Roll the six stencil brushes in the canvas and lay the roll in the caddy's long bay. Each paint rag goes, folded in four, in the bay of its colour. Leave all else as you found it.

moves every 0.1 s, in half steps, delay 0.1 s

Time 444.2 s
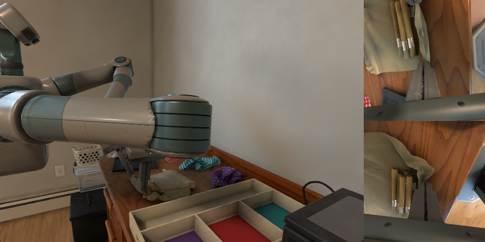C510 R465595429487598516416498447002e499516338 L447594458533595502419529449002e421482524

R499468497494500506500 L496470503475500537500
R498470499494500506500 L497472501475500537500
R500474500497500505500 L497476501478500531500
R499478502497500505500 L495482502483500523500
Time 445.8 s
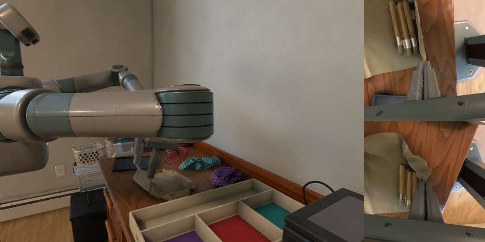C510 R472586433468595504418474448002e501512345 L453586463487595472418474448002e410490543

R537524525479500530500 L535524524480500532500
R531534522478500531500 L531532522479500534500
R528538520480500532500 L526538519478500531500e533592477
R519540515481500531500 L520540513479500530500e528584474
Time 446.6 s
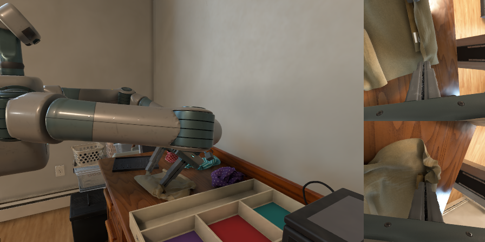C510 R482597440435574483436435459002e505525370 L463597469455575451435435460002e419520539

hold
L497500501
hold
hold
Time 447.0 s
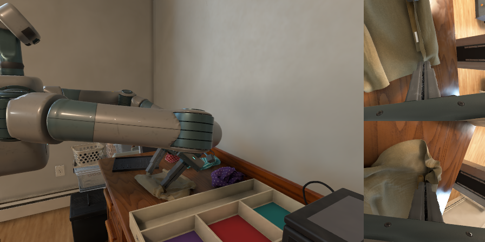C510 R482598440434573482437433460002e505526372 L463598470453573450437433461002e420523537

hold
hold
hold
hold
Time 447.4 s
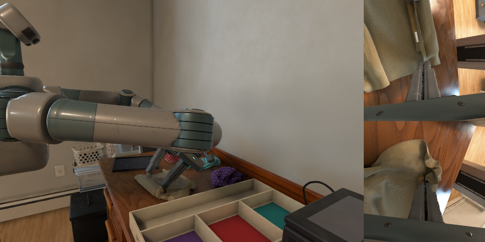C510 R482598440434573482437433460002e505526372 L463598470453573450437433460002e420523537

hold
hold
hold
hold
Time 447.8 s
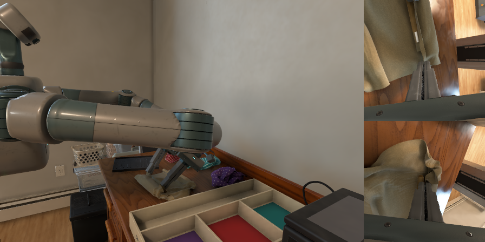C510 R482598440434573482437433460002e505526372 L463598470453573450437433460002e420523537

hold
hold
hold
R501502503499500502500 L501502503
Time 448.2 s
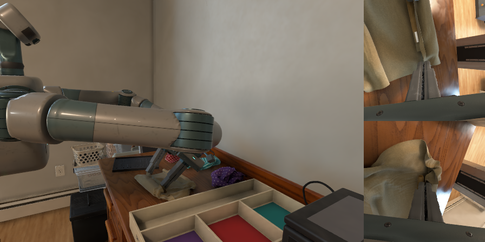C510 R482598440434573482437433460002e505526372 L463598470453573450437433460002e420523537

R502504505498500504500 L503506504498500504500
R503508506497500505500 L504508505
R503508506497500505500 L504508505497500505500
hold
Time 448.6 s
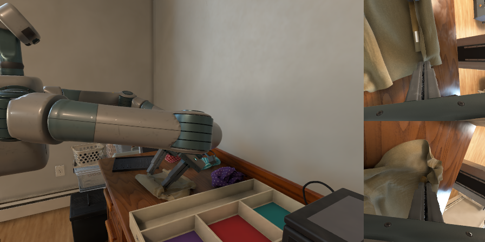C510 R484599441432571481439431461002e505528375 L464600470452572450439431461002e421525536

hold
hold
hold
hold
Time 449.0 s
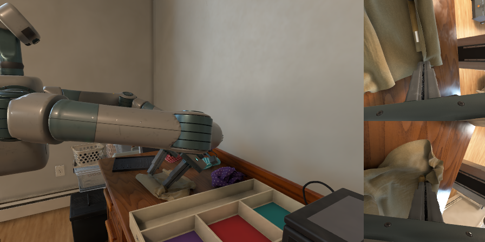C510 R484599441432570480439430462002e505528376 L464600470451571449439431462002e422526535

R497498501500500500500
hold
hold
hold
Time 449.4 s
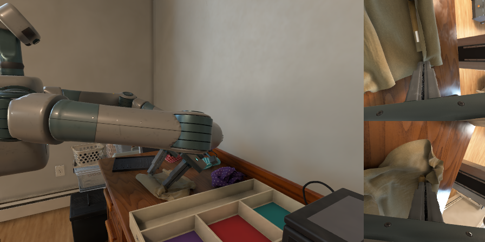C510 R484599441431570480440430462002e505528376 L464600470451571449439431461002e422526535

R498498499500500500514 L497498501500500500514
R498498499500500500509 L497498501500500500509
hold
L498500499
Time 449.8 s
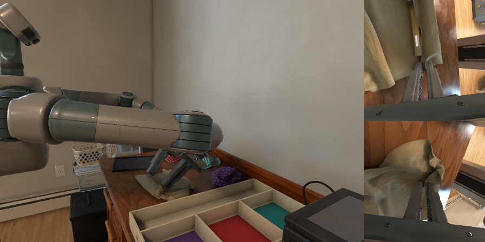C510 R484599441431570480440430462011e505528376 L464600471451571449439431461011e422526535

R497498501
hold
hold
R506496506 L504492509
R517492511501502498500 L513484518
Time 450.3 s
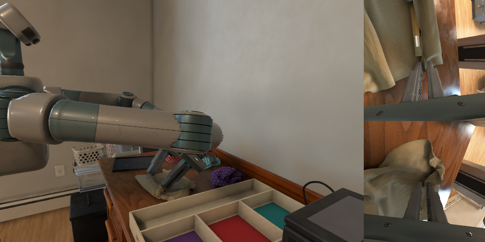C510 R484599441431570480440430462011e505528376 L465600470451571449439431461011e422526535

R528484515504502493500 L525476525503500495500
R533476518508500486500 L530474528507500488500
R536472517513498475500 L529472527514500478500
R533472516517498468500 L525472525519500469500e488434518
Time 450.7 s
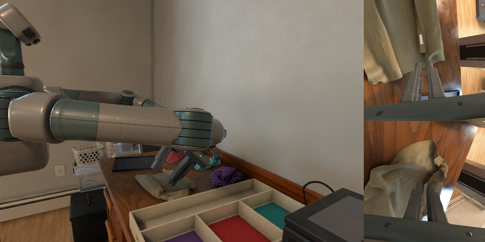C510 R490596444435574483436435460011e505526377 L470596475454574451436434460011e422524535

R531472515520500463500 L521472523524500465500e480424523
R529474514523500462500 L521472520525500463500
R532476513523500462500 L522472519525500463500
R531476515523498462500 L523474520525502463500
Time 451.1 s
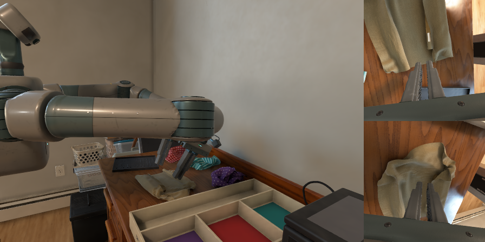C510 R496592446454589493424457452011e505519370 L474591479472589463424456452011e419511539

R531476515520500463500 L523476517525502463500
R529476514520500463500e495468463 L523478517525500463500
R526480512519500465500 L519480515523500467500
R521482512519500469500 L516482513520500472500e489448496
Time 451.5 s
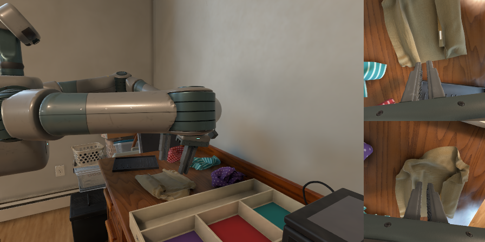C510 R502588449476597506417482448011e504513362 L479587482494597478417483447011e415499542

R518486510515500476500 L510486510514500478500
R512490507510500482500 L508490507511500483500
R506496506 L504494505
R501498503502500496500 L501496503
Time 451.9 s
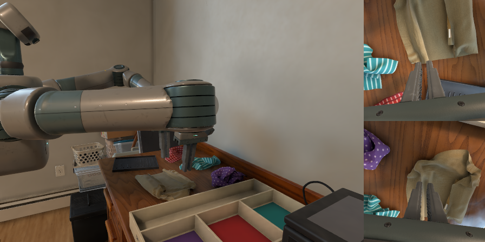C510 R505585450490599514415499447011e503510357 L481585484507599488416499446011e412490541

hold
hold
hold
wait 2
R504520509495500497519 L508522502504500502519
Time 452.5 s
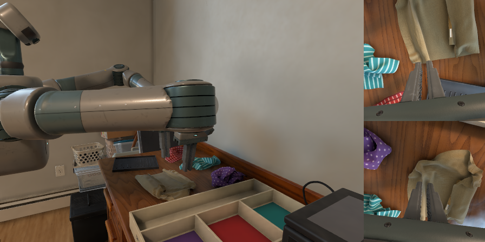C510 R505585450491599515415500447011e503510356 L481585484507599488416500446011e412489541

R509540516491500495500 L519544503507500504500
R514556521488500493500 L526558503509500505500
R516556520489500492500 L526556503509500505500e536532463
R508536514 L516536500e527522471
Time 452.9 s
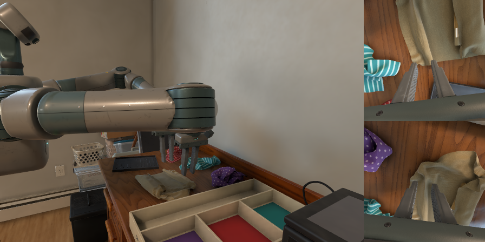C510 R508593453493599509415499447030e504513364 L485593485504600492416499446030e418495536

hold
R499500502
hold
hold
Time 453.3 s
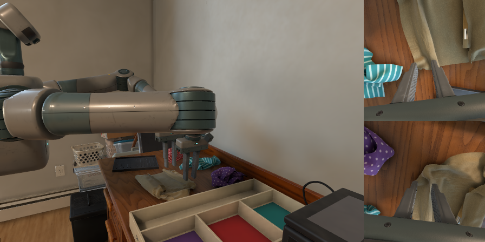C510 R509596454495600507415500447030e505513366 L487596484503600494416500446030e420496534

hold
hold
R498510499 L497510501
R500522500 L497524501
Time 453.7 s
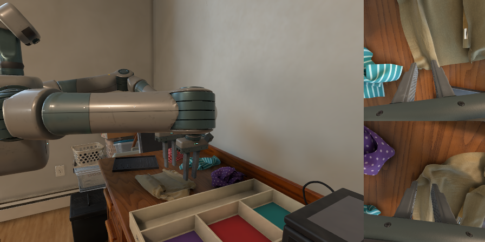C510 R509597454496600507415500447030e505513366 L487596484504600494416500446030e420496534

R500530500 L497534501
R499528502 L499530502
R497518501 L497520501
R498508499
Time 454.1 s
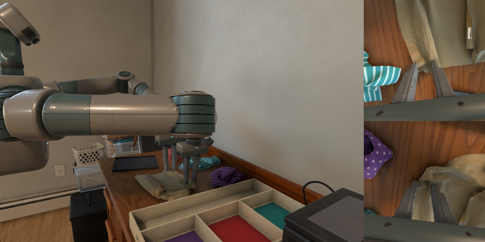C510 R509602454495600507415500447030e505516367 L487602485503600494416500446030e421500534

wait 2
R497498501
hold
R497498501
R497502501 L498502499
R497504501 L498504499
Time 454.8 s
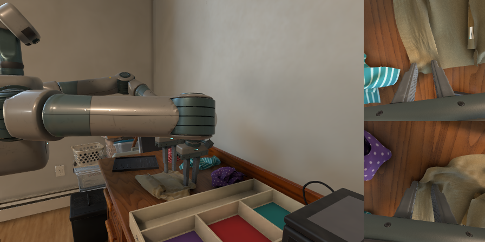C510 R509603454496600507415500447030e505517366 L487603485504600494416500446030e421500534

R497506501 L498506499
R497506501 L499506502
R497508501 L497508501
hold
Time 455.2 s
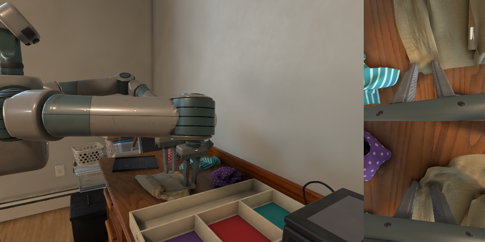C510 R509603454496600507415500447030e505517367 L487603484504600494416500446029e421501534

R497506501
L497506501500500500500
hold
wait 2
R497506501500500500490 L497506501500500500490
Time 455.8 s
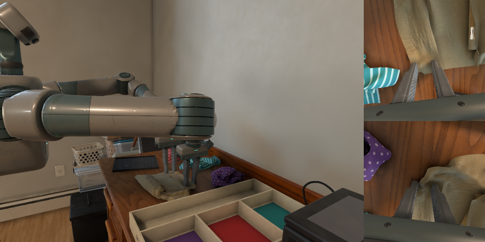C510 R509603454496600507415500447030e505517367 L487603485504600495416501446029e421501534

R497506501500500500490 L497506501500500500490
R497506501500500500490 L498506499499500502490
R497506501500500500490 L497506501499500502490
R497506501500500500490 L496506500499500502494
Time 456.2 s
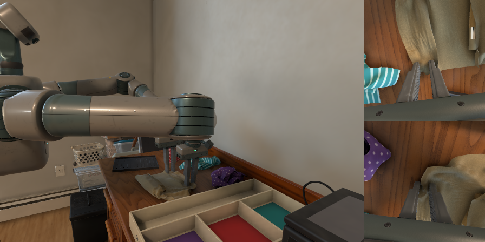C510 R509603454495600507415500447020e505517367 L487603485504600495416501446012e421501534

R497506501501500498491 L496506500500500500495
R500506500501500498495
R500504500500500500495
R498506499
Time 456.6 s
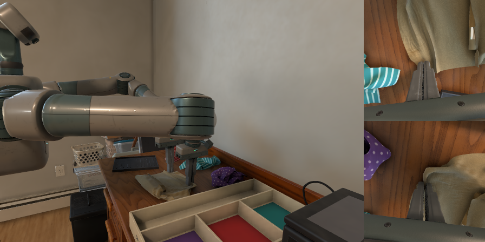C510 R509603455496600507415500447003e505517367 L487603485504600495416501446000e421501534

hold
hold
hold
hold
hold
hold
hold
hold
hold
hold
R498508499
hold
R498506499
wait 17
R498508499
hold
R498506499
hold
L498508499
hold
hold
L496506500
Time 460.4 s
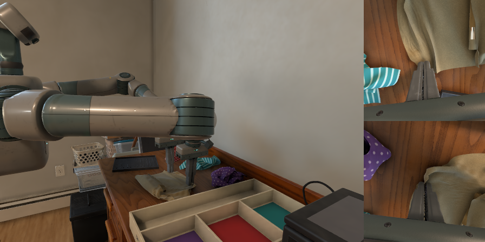C510 R509603455495600507415500447003e505517367 L487603485504600495416501446000e421501534

hold
R498508499
hold
R498506499
hold
hold
L498508499
hold
L496506500
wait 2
R498500499 L496500500
R498492499501498498500 L496492500497502501500
R497486496 L498484499
R496482498 L498480499
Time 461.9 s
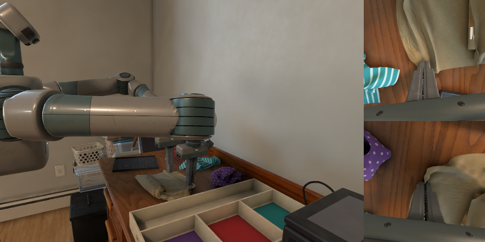C510 R509603454496600507416500446003e505517366 L487603485503600494415500447000e421501534

R496484498 L498484499
hold
L497498501
hold
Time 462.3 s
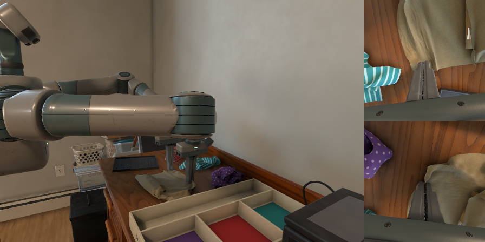C510 R509600454496600507416500446003e505516366 L487600484503600494415500447000e420500534

hold
R497502501506500506500 L499494497502500501538
R497506501513500509500 L500490496505500503500
R499508497517500511500 L501486494509500505500
